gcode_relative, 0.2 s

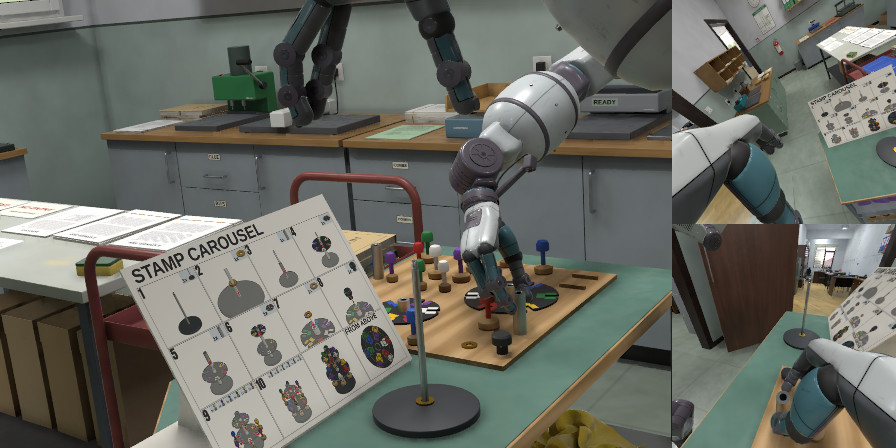R 541 -49 70, -46 12 -88, 26 96 -1, 19, tips 22 31 153, 23 86 154, 8 54 93. L 511 605 489, 0 0 -100, -100 0 0, 119, tips 21 14 152, 30 -130 154, 6 -130 154. Base. Camera 241 1377 590, 38 -89 -25, -93 -37 -10

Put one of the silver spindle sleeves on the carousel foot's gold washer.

T1 G91 G1 X0.7 Y0.4 Z-2.2 A0.0 B0.0 C0.0 S12.3
T1 M100 (thumb) 0.2 5.9 0.6
T1 M100 (index) 1.1 -5.1 0.0
